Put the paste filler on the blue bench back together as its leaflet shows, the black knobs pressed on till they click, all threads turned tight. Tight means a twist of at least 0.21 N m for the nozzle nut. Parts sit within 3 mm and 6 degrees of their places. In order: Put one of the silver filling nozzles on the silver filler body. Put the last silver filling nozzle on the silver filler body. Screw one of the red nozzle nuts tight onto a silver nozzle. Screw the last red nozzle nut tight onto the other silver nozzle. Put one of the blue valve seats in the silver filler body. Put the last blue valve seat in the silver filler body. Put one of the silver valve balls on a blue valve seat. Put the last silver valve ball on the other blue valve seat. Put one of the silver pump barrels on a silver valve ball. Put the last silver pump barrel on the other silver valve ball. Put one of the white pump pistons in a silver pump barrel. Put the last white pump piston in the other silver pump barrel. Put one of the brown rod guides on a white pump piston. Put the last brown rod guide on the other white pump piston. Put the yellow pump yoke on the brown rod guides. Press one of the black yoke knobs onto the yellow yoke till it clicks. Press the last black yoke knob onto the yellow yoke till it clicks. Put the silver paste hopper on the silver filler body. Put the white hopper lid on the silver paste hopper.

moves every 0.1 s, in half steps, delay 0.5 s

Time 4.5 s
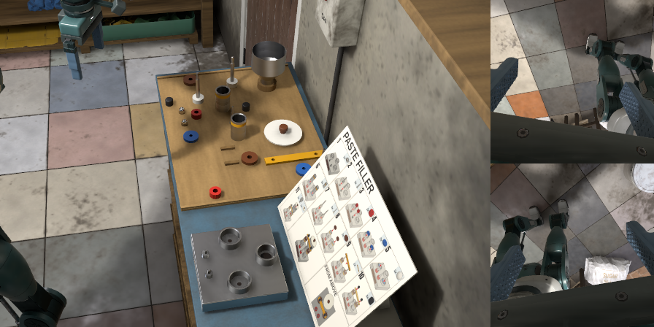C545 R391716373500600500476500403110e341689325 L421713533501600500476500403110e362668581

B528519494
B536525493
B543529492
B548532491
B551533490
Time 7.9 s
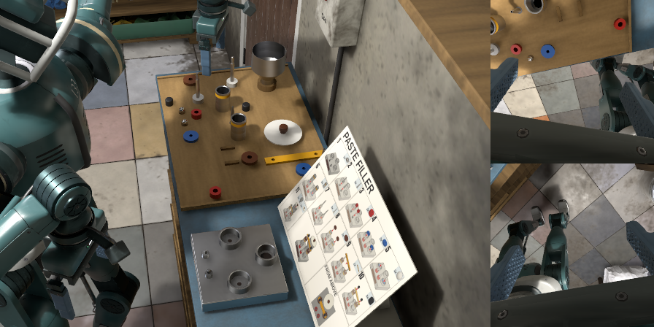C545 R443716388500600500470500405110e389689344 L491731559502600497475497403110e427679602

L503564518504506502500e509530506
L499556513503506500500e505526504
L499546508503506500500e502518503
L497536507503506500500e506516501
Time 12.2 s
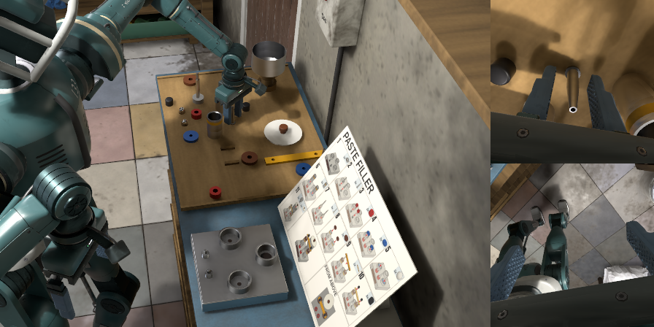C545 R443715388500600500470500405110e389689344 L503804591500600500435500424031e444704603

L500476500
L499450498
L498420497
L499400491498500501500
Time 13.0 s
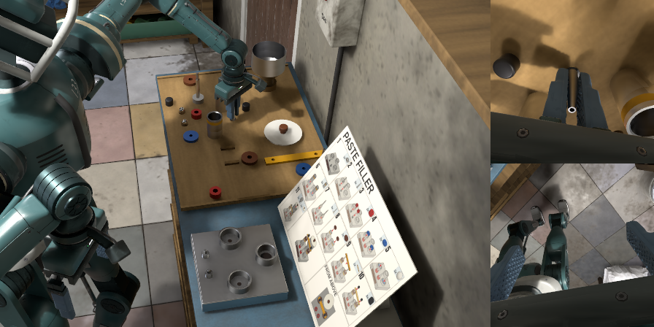C545 R443715388500600500470500405110e389689344 L503797591500600500435501424011e440700604

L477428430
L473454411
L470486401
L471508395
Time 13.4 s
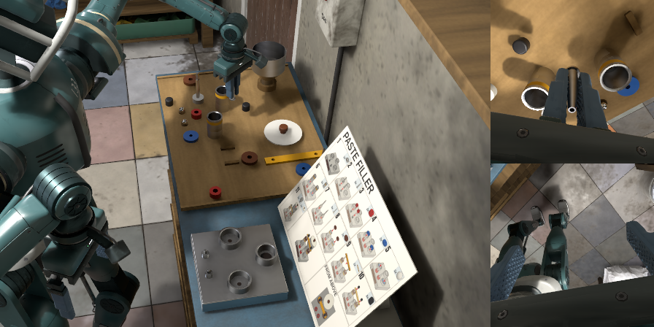C545 R443715388500600500470500405110e389689344 L502774588500600500435500424011e432695605

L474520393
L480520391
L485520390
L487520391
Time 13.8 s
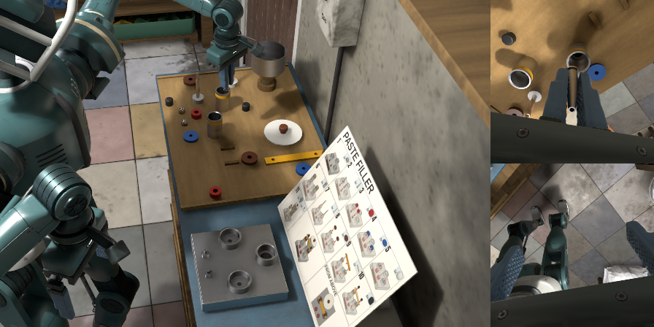C545 R443715388500600500470500405110e389689344 L497760572501600501435501424011e431694605

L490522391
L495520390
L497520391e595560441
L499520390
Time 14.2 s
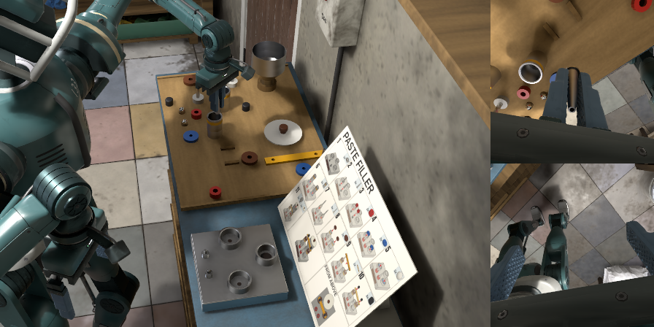C545 R443715388500600500470500405110e389689344 L491764549500600500435500424011e443701603

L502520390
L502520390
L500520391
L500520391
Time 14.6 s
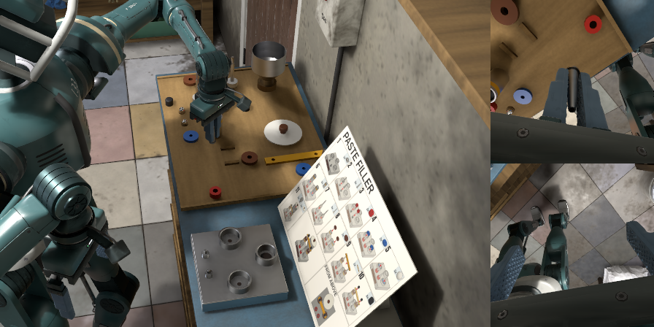C545 R443715388500600500470500405110e389689344 L489769526500600500435499424011e463714593

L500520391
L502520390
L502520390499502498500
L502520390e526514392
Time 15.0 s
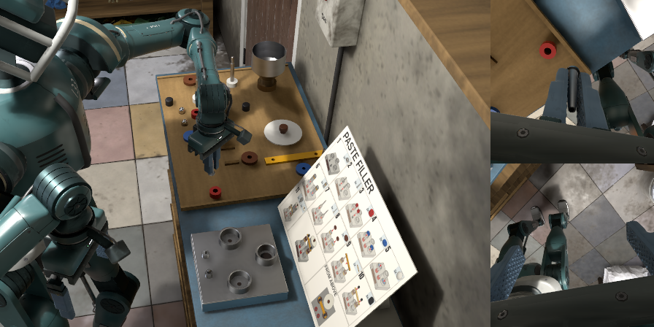C545 R443715388500600500470500405110e389689344 L489773502499600500435499424011e480726574

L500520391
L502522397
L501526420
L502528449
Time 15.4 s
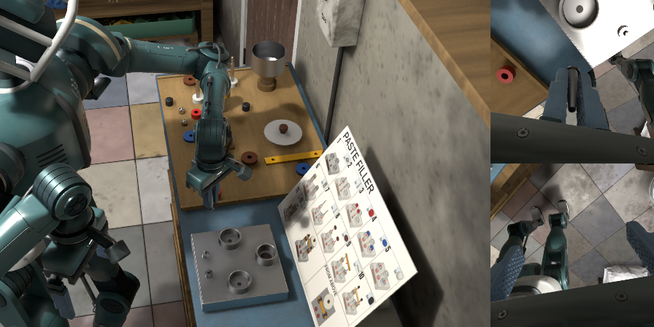C545 R443715388500600500470500405110e389689344 L489777479499600500435499424011e489733550

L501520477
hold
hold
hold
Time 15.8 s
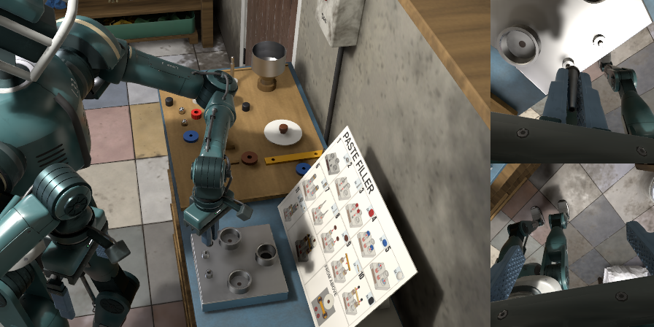C545 R443715388500600500470500405110e389689344 L489782456499600500435499424011e491736530

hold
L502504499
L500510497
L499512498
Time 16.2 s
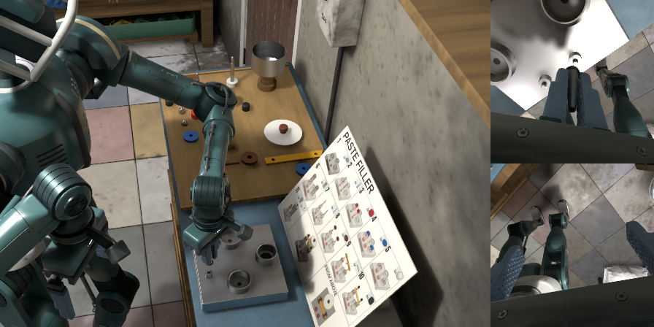C545 R443715388500600500470500405110e389689344 L489785451499600499435499424011e491737527

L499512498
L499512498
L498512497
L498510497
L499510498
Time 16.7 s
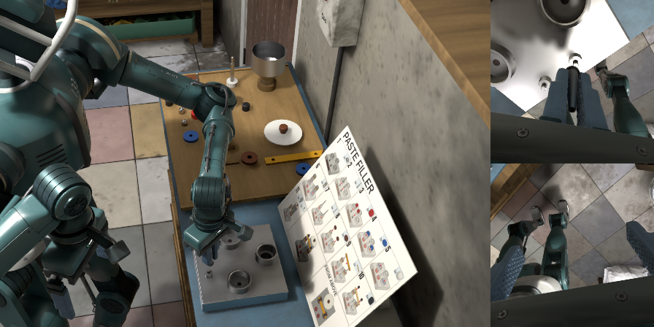C545 R443715388500600500470500405110e389689344 L489787451499600499435499424011e491737527

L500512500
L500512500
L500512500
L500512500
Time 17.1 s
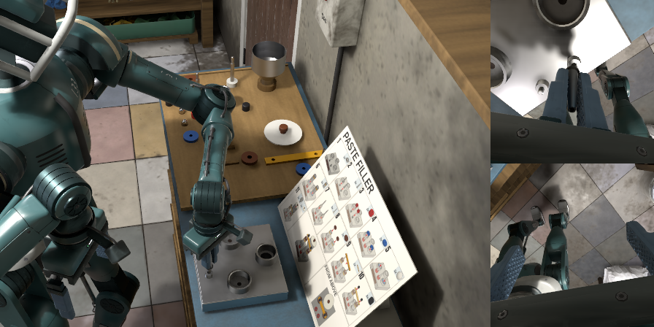C545 R443715388500600500470500405110e389689344 L489789451499600499435499424011e490738526

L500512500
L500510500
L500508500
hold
